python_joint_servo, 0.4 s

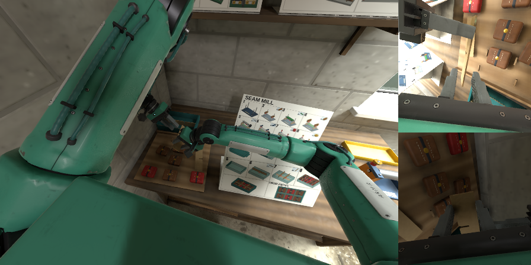R joints 69 9 -88 103 63 -48 93, 457 224 1024, 5 70 -71, -5 71 70, 39. L joints 123 -11 144 110 79 78 105, 525 275 1064, 4 -64 -76, -5 76 -64, 26. Torso joints 744. Base. Head 17 49. Camera 131 24 1532, 63 19 -75, 29 -96 0
right.servo_j([1.208, 0.157, -1.544, 1.791, 1.103, -0.843, 1.631])
right.gripper.move(0.039)
left.servo_j([2.138, -0.195, 2.517, 1.917, 1.381, 1.363, 1.832])
left.gripper.move(0.026)
torso.move(0.744)
base.move(0.000, 0.000, 0.000)
head.move(0.299, 0.848)

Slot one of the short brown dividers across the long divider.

right.servo_j([1.175, 0.178, -1.515, 1.794, 1.102, -0.767, 1.601])
right.gripper.move(0.034)
head.move(0.301, 0.848)
